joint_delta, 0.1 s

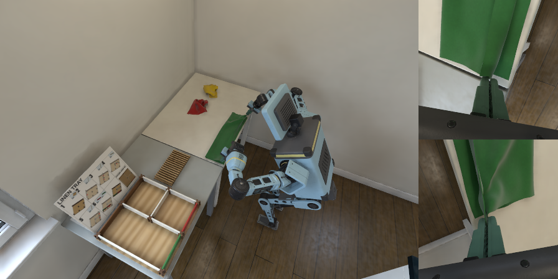R joints 124 71 -84 122 73 -78 -40, 524 -334 850, 42 2 -91, 91 4 42, 2. L joints 141 51 -104 126 -107 78 -11, 516 214 852, 42 2 -91, -90 -3 -42, 2. Torso joints 280. Base. Camera 229 1110 2191, 26 -59 -77, -89 -45 4

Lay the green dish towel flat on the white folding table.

R500500500500500500500503 L498498502490517501489499 B500500500
